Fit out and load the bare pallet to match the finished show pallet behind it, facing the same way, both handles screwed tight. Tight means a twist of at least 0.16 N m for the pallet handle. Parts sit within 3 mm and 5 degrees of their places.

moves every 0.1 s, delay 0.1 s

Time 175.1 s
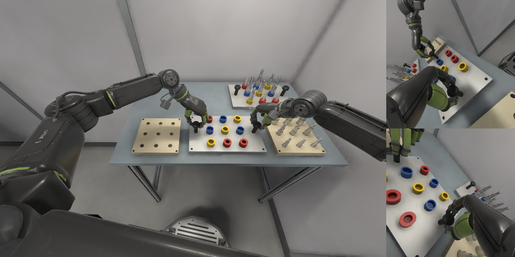C551 R573623350499600499476500597026t514526624i525567625m507567625r490541558l479541553e623570264 L505622352500600500405500532026t517474624i524433625m506434625r490460557l479460552e427573318

R500499499501538500500 L500498498500539500500
R500499499501536500500r499501499 L500498498500537500500t496475491r499499499l500499499
R500499499500500500500 L500499499500500500500
Lt492475492i498514496m501508497r500498499
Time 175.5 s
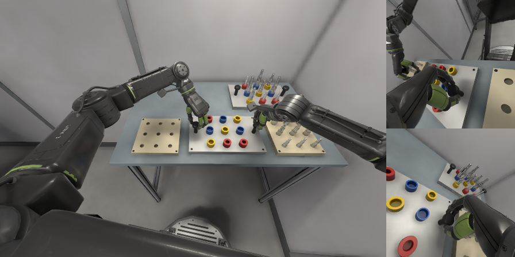C551 R573623349499600500524500597026t515526624i524567625m506566625r490542556l478541551e621572267 L506622352500600500431500573025t522474624i524432625m505436624r490459557l478459551e437573320

hold
L500499499
R499499499 Lt494475491m500510496
hold
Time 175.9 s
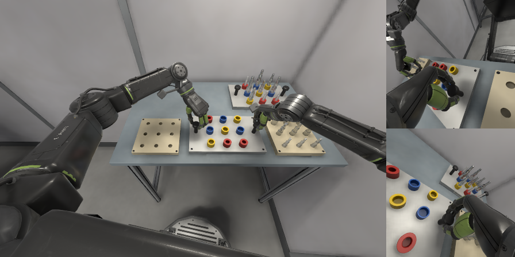C551 R574623350499600500511500599026t518526624i524568626m506566625r490542556l478541551e622572267 L506622353500600500422500563026t518474624i524432625m506434625r490457556l478459551e435573320

R499498500500503500500
R499498500500509500500t500525491m500491496r500501500
R499498500501519500500 Lt493475491
R499498500501529500500e486504517
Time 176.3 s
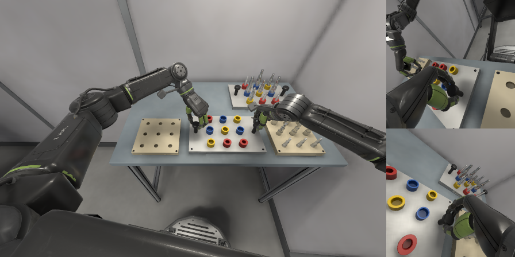C551 R573623350499600500521500598026t515526624i524567626m506566625r490543556l478541551e620573269 L505622353500600500422500563026t518474624i524432625m505434625r490457556l478459551e435573320

R500498500500535500500
R500498499500537500500t507525492m500489496
R500498499500528499500
R501498499500513499500t511525492
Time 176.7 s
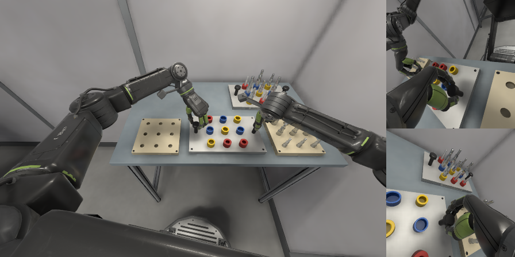C551 R573623350499600501565500576025t510527624i525566625m507568625r490543556l478541551e612575277 L506622352500600500422500563026t517473624i524432625m505434625r490457556l478459551e435573320

R501498499500504500500
R500499498500499500500t513524493 L500499498500500500500t493476492
hold
hold
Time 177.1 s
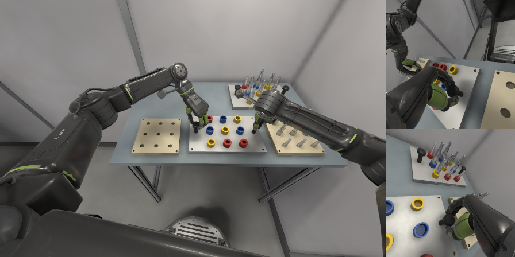C551 R573623350499600501568500573026t510527624i525566625m507568625r490543556l478541551e612575277 L505622352501600499422501562026t516474624i524432625m505434625r490457556l478459551e435573320

R500499499t513524492
hold
R500498499500503500500t514524493i497488496 L501499499500502500500
R501498499500509500500t515523493 L501498498500508501500
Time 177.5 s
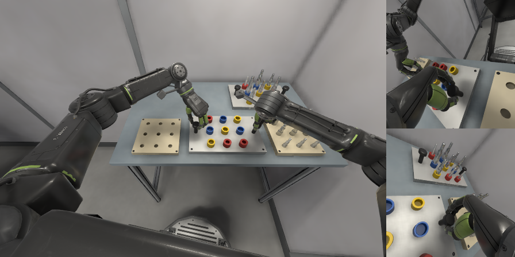C551 R573623350499600501569500573026t511527624i525566625m507568625r490543556l478541551e612575277 L506622352501600499422501563026t516474624i524432625m505434625r490457556l478459551e435573320

R502497499499514500500 L501498497501514501500
R501497498499516500500 L501498497501516500500
R501497498500514500500t514523493m499490496 L501498497500514500500
R500497499501508500500 L500498497500509501500t493475491m502509497
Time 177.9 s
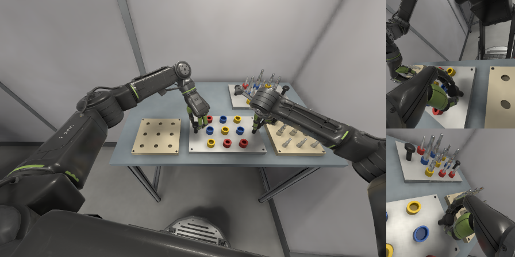C551 R573623349499600500581501558026t512526624i525566625m507567625r490543556l478541551e608576280 L506622352500600500436500576025t516474624i524432625m505435625r490457556l478459551e441572320

R501498499 L500498497
R501498499500502500500
R500498499t513522493i496488496m499492497 L500498497500501500500
hold
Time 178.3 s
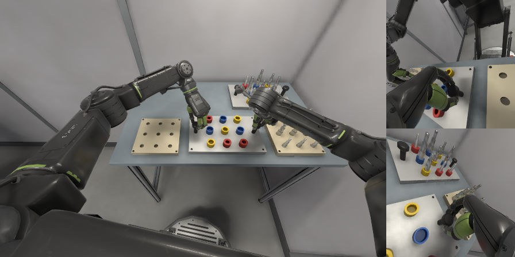C551 R574623349499600500583501556026t514525624i525567625m506565624r490543556l478541551e607577280 L506622352500600500437500578026t516474624i523433625m507434625r490457556l478459551e442572321

Rt509516496i498491498m500496499 Lt495482495i499509498m500506498
R499497500t503505499i500497499m500499499 L500497498t498495499i500503500m500502500
R499496500t500499500i501501500m501501500 L500496498t500501500i500499500m500499500
R499493500t500497500i500503500m500503500 L500494498t500503500i500497500m500497500
R499488500500499500500t501495500i500505500m500506500 L499490498500499500500t500504500i500494500m500494500
